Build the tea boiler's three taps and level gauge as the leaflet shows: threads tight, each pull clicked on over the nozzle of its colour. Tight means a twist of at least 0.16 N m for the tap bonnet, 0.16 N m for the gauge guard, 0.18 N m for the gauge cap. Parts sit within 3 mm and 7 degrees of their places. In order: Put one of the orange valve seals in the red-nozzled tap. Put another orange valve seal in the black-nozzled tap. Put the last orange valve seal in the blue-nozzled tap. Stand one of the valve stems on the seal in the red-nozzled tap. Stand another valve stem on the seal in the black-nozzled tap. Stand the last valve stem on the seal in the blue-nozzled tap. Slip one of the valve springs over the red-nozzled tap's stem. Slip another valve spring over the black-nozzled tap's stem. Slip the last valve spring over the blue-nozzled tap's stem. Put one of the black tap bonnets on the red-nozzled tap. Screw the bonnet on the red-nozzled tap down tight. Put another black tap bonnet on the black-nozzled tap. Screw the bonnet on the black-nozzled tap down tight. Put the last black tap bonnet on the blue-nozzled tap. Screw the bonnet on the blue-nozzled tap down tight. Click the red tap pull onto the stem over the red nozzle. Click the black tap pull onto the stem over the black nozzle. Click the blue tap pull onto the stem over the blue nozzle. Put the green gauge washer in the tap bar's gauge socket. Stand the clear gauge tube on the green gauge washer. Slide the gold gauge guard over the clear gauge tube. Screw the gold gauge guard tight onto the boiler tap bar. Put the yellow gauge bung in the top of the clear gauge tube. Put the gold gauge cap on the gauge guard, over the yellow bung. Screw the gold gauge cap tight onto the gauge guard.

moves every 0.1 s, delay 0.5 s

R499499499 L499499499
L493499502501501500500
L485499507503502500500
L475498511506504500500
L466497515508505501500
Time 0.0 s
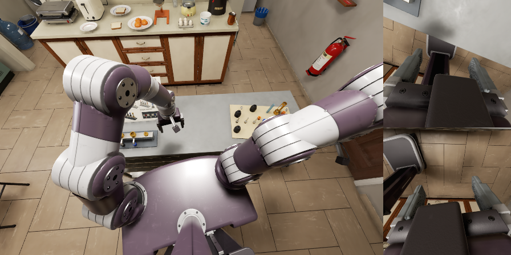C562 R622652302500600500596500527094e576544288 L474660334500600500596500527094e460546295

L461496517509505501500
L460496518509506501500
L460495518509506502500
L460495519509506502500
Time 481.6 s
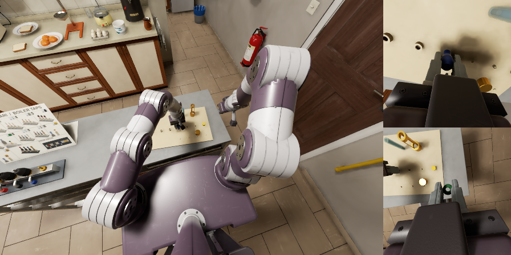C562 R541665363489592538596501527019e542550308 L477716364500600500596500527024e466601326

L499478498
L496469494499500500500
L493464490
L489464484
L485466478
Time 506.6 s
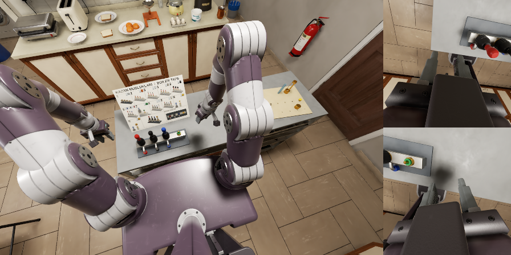C562 R514671354485598512580505559043e526549326 L395664320500600500596500527037e417547290

R508499500
hold
R500500499500500500503
hold
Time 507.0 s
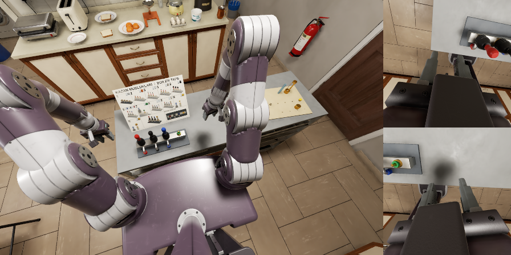C562 R525668357492599508589504545046e532546327 L395664320500600500596500527037e417547290

R501499499500500500497
hold
hold
hold
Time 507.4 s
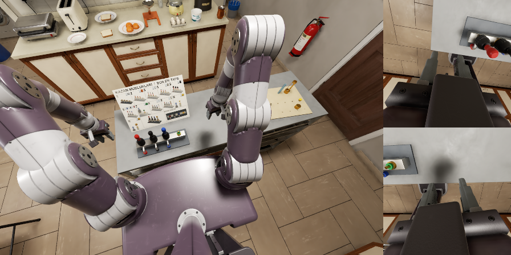C562 R528668357494600506591503541046e534546326 L395664320500600500596500527037e417547290

hold
hold
R500499498501500500503
hold
R500499498500500500497
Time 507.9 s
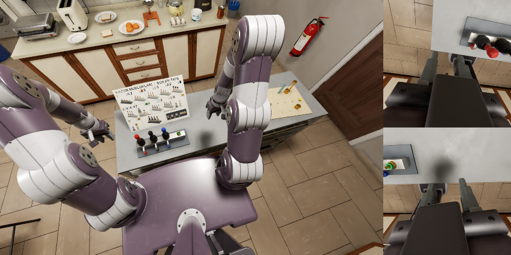C562 R529668357494600506591504541046e534546327 L395664320500600500596500527037e417547290

R500500499
R500500499500500500497
hold
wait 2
B500497500
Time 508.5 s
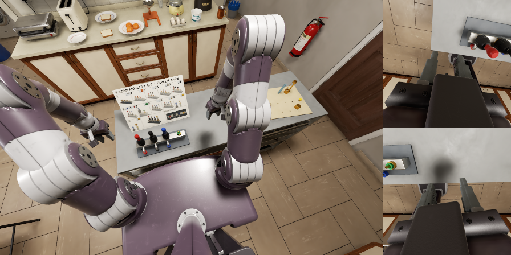C562 R528667356494600506591503541046e534546326 L395664320500600500596500527037e417547290

B500492500
B500487500
B500482500
B500476500
B500471500
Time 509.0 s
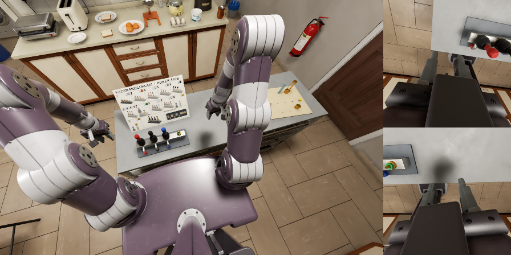C562 R528668356494600506591503541043e534546326 L395664320500600500596500527037e417547290

B500466500
B501462500
B501458500
B500454500
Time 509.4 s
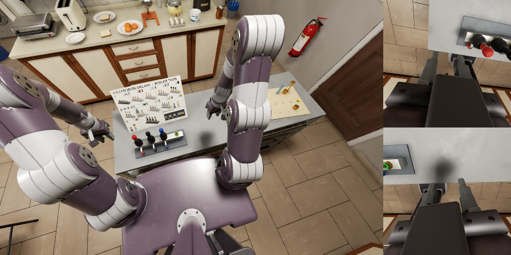C562 R529668357494600506591503541043e535546327 L396664320500600500596500527037e418547290

B500449500
R502499499 B500445500
B500442500
B501439500
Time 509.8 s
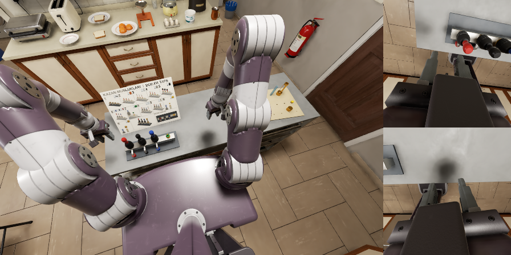C562 R529668357494600506591503541043e534546327 L395664320500600500596500527037e417547290

B501436500
B500434500
B500432500
B501430500
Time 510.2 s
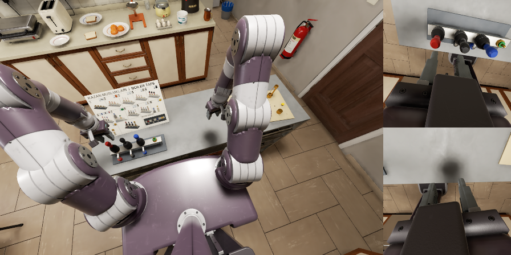C562 R529668356494600506591503541043e534546327 L396664320500600500596500527037e418547290

B501428500
B500427500
B500426500
B501426500
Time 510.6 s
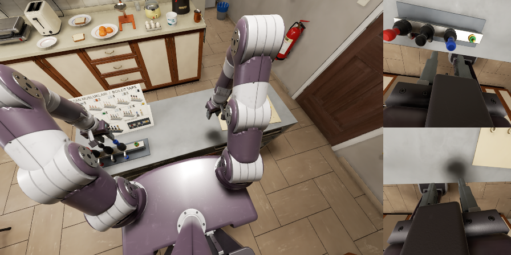C562 R528668356494600506591503541043e534546326 L395664320500600500596500527037e417547290

B501426501
B500426501
B500427500
B501428500
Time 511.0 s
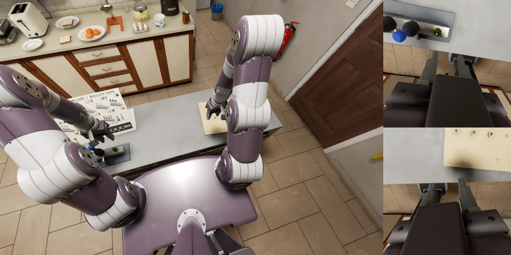C562 R528668356494600506591503541043e534546326 L395664320500600500596500527037e417547290

B501430500
B500432500
B500435500
B500437500
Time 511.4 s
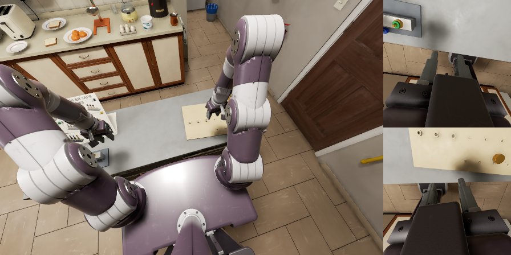C562 R528668356494600506591503541043e533546326 L395664320500600500596500527037e417547290

B500440500
B501443500
B501447500
B500451500
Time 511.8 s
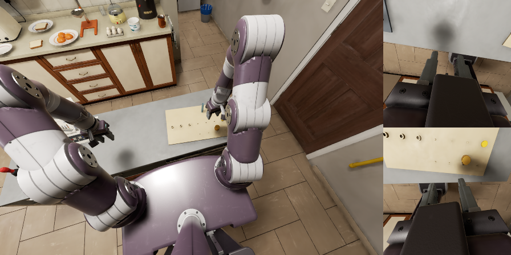C562 R528668356494600506591503541043e533546326 L395664320500600500596500527037e417547290

B500455500
B500458500
B500463500
B500468500
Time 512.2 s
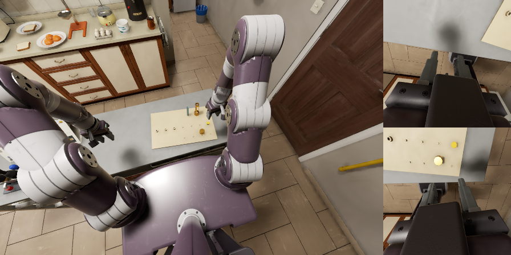C562 R528668357493600506591503541043e533546326 L395664320500600500596500527037e416547290

B500474500
B500478500
B501483500
B501489500
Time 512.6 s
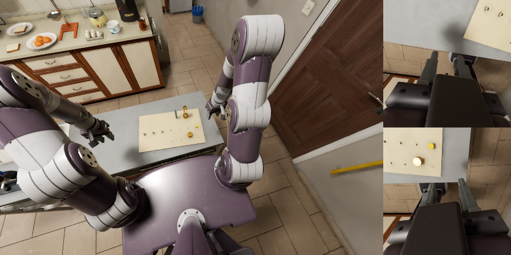C562 R528668356493600506591503541043e533546326 L395664320500600500596500527037e416547290

B500494500
hold
hold
hold
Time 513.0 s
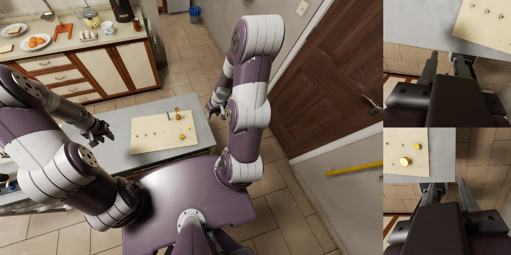C562 R528668356493600506591503541043e533546326 L395664320500600500596500527037e416547290

hold
hold
L508501506
L515503513500500500503
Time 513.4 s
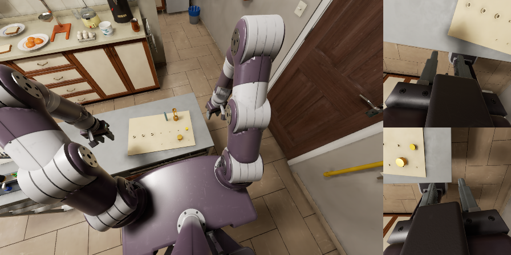C562 R528668356493600506591503541043e533546326 L395664320500600500596500527037e416547290

L522506520
L527507525500500500496
L529507528
L529508528
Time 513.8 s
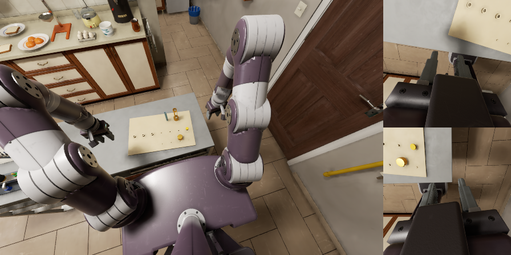C562 R528668357494600506591503541043e534546326 L395664320500600500596500527037e417547290

L529508528
L530508529
L529508529
L528508528
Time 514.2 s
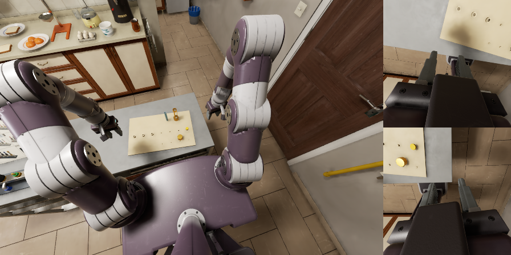C562 R528668357494600506591503541043e534546326 L404667329499600499596501527036e421550296

L529508528
L530508528
L530509528
L530509527501500499503
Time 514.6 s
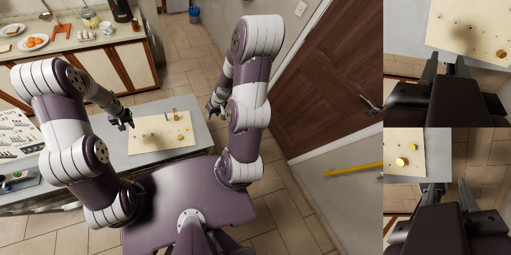C562 R528668356494600506591503541043e534546326 L417670341499600499596501527036e429555305

L530508528
L529508528501501499496
L527511527
L526516526501500500500
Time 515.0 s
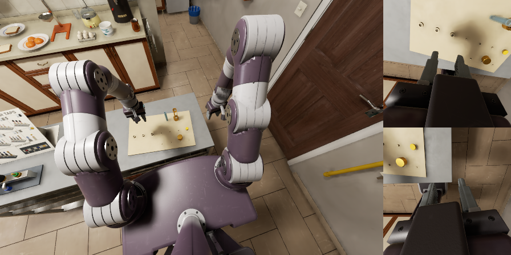C562 R528668356494600506591503541043e533546326 L429674354499600499596501527036e436562312

L524521525
L520524522
L515521517
L510515511
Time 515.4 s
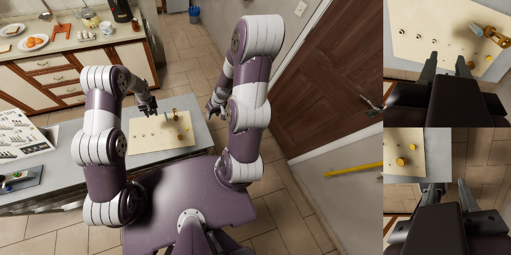C562 R528668356494600506591503541043e533546326 L442678366500600499596501527034e444570319

L505507505
hold
hold
hold
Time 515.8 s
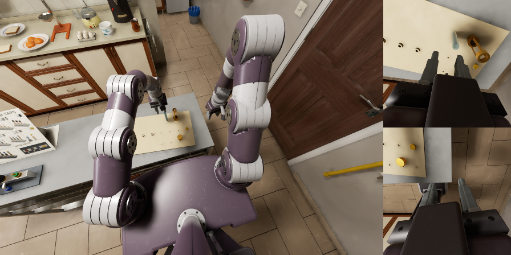C562 R528668356494600506591503541043e533546326 L453687377499600499596501527035e450584325

hold
hold
L498499499
hold
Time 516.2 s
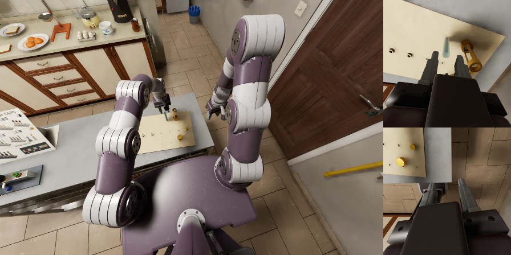C562 R528668356494600506591503541043e533546326 L456692380499600499596501527035e452590327

hold
L499499499
hold
hold
L499503498
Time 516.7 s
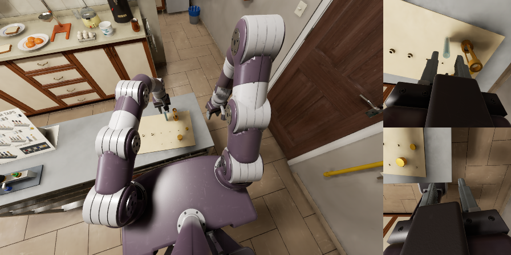C562 R528668356494600506591503541043e533546326 L455692381500600500596500527035e451590327

L499508498500500500503
L499514499
L500517499501500499497
L500518499
L500518499
L500514498
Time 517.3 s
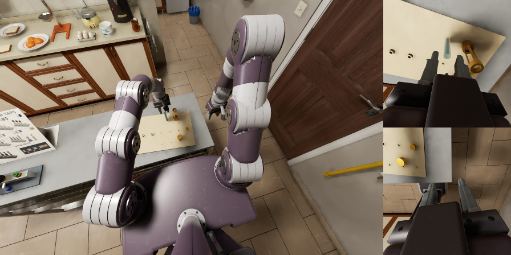C562 R528668356494600506591503541043e533546326 L455693380500600500596500527035e451590327

L500509498
hold
L500500499500500500503
L499499499500500500497
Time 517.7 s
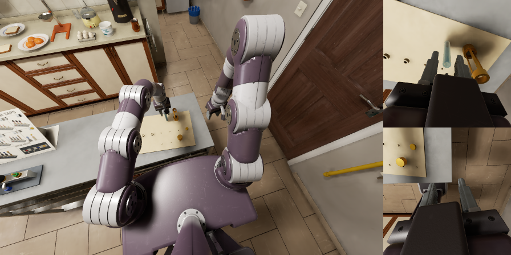C562 R528668356494600506591503541043e533546326 L455701381500600500596500527034e451596328

L499499499500500500497
L500499499500500500497
L500499499500500500497
L499499499500500500497
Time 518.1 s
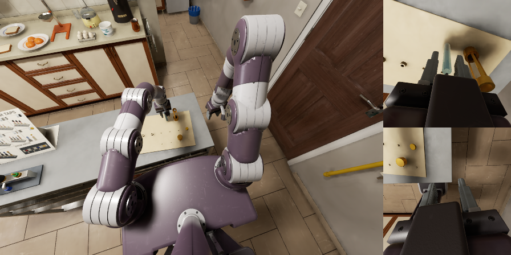C562 R528668356494600506591503541043e533546326 L455704380500600500596500527037e451600329

L499499499500500500497
hold
L500499498501500500497
hold
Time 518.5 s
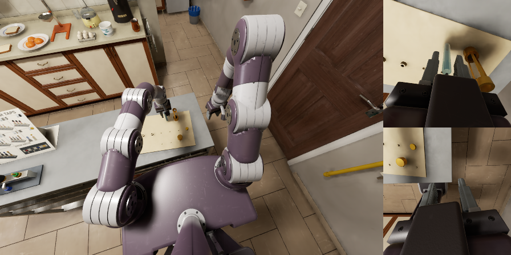C562 R528668356494600506591503541043e533546326 L455705380500600500596500527028e451601329

L500498499500500500497
hold
L499499499500500500497
hold
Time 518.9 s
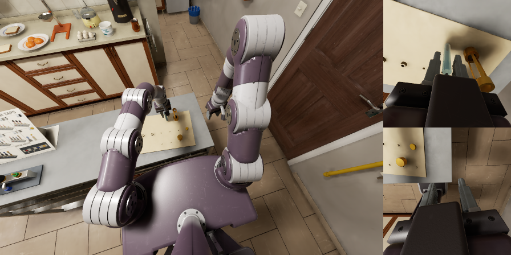C562 R528668356494600506591503541043e533546326 L455705381500600500596500527024e451601329

L499499498500500500497
hold
L500499499500500500497
hold
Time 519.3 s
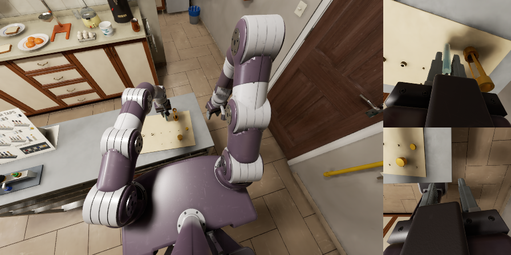C562 R528668356494600506591503541043e533546326 L455704381500600500596500527018e451600329

hold
hold
hold
L499490499
L499480499
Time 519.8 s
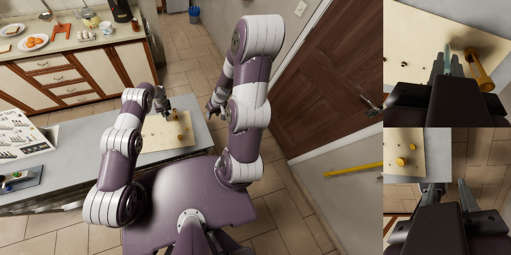C562 R528668356494600506591503541043e533546326 L455704380500600500596500527016e451600329

L499472498
L498467496
L494468490
L489472484
L485476478
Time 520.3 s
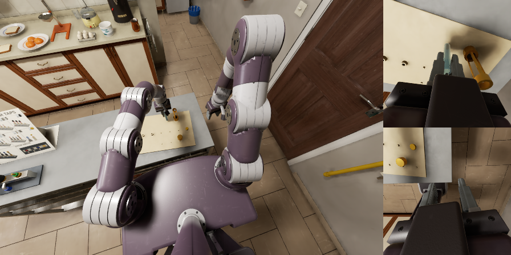C562 R528668356494600506591503541043e533546326 L455702381500600500596500527016e451599328

L482478474
L480480472
L480481471
L480481472
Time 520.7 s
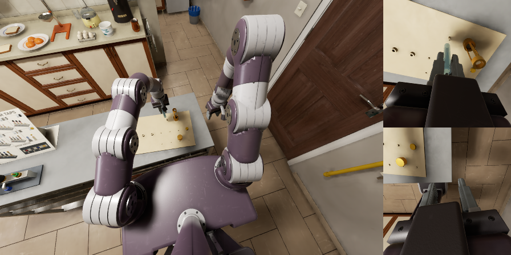C562 R528668356494600506591503541043e533546326 L453689378500600501596500527016e450587326

L480481472
L480481472
L480481472
L481481472
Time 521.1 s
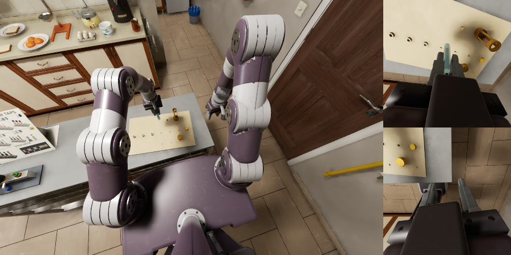C562 R528668356494600506591503541043e533546326 L446680368500600501596500527016e446573320

L481481472
L480481472
L480481472
L481481472
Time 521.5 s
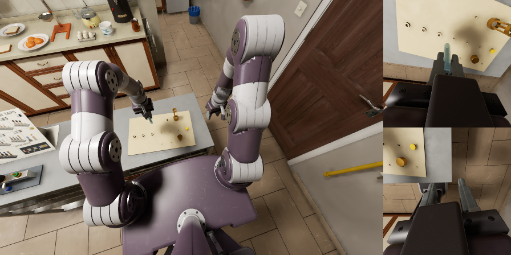C562 R528668356494600506591503541043e533546326 L437671356500600501596499526016e441561312

L481481472
L481481472
L481482473
L485485479
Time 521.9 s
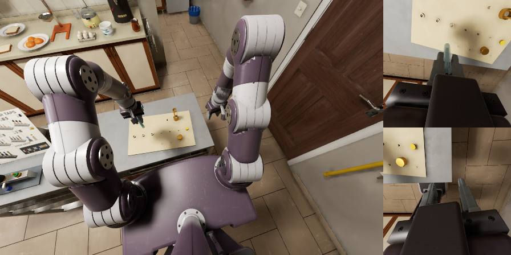C562 R528668356494600506591503541043e533546326 L429663344500600501596499526016e437552303

L489490485
L494495492
hold
hold
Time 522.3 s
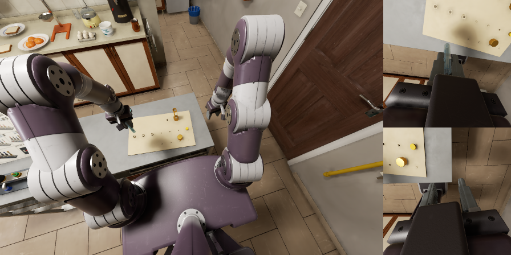C562 R528668356494600506591503541043e534546326 L421655333500600501596499527016e433544292

hold
hold
hold
hold
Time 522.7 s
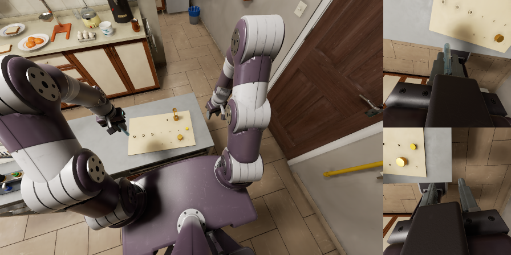C562 R528668357494600506591503541043e534546327 L417652328500600500596500526016e432540287

L501499498
hold
hold
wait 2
R499499502501501500500
